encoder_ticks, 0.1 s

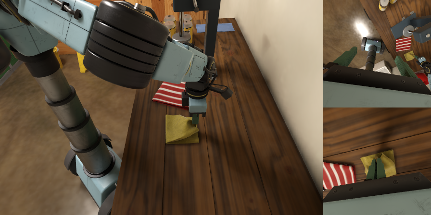R joints 13 91 -51 108 78 -54 66, 273 -503 957, 0 0 -100, -71 -70 0, 3. L joints 123 10 -96 78 -58 97 -111, 421 -1 1375, 0 0 -100, 0 -100 0, 110. Torso joints 459. Camera -87 -791 1484, 43 55 -71, 74 -67 -7
2196,3085,1469,3274,2937,1437,2802,3,3452,2158,956,2937,1391,3148,781,110,459

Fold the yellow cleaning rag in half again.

2197,3053,1472,3228,2932,1432,2776,5,3452,2158,956,2937,1391,3148,781,110,459
